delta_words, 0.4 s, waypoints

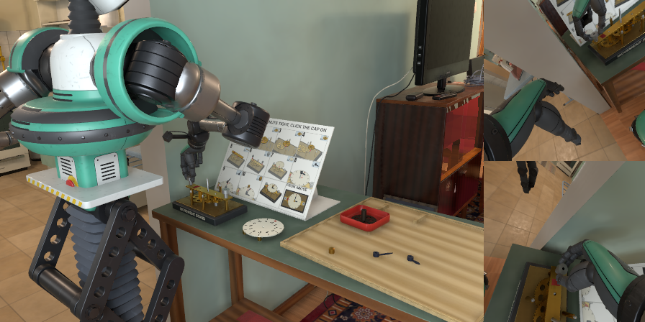R -196 468 1386, 1 100 -1, -43 1 90, 20, tips 15 31 124, 23 66 125, 6 66 126, -10 41 66, -21 39 59. L -455 449 1377, 0 100 0, -68 0 -73, 96, tips 15 12 123, 21 -106 124, 4 -106 125, -13 -107 122, -28 -104 102. Base. Camera 1390, -1 29 96, 100 5 0

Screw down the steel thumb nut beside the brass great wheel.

R away 1 tipaway 1 cw 44 close 19t502516495i499490497m499490496r500500497l501501497 L right 0 B500500500
